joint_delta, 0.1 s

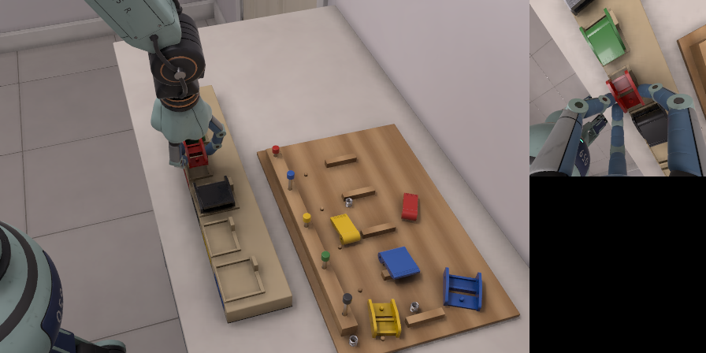R joints -19 11 133 21 26 56, 308 164 76, -1 21 -98, 56 -81 -18, 25, tips 0 -11 146, 35 20 147, -9 5 146. Torso joints 280. Base. Camera 273 -580 794, 16 67 -73, 97 -23 0

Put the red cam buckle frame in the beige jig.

R521503512591492395485t500501500i495497499m502500499 B500500500
